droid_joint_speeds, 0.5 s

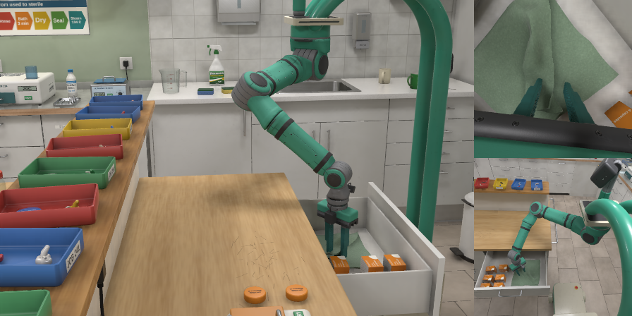R joints -49 88 -128 99 -92 53 -70, 59 504 693, -5 -8 -100, -60 80 -4, 46. Camera 502 2066 1507, -7 -95 -29, -100 8 -1

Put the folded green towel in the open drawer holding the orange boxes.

[0.03, 0.01, -0.01, 0.04, -0.02, -0.01, 0.00, 0.86]
